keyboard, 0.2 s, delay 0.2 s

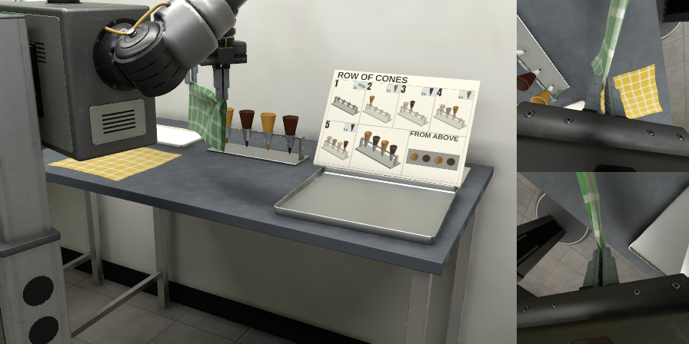R -84 251 1298, 1 100 1, 91 -1 41, 3. L -182 251 1519, 0 100 -1, -92 0 -40, 8. Base. Camera 1369, 0 32 95, 100 0 0

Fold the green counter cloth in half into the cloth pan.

R> a1 r1 x1 L> r1
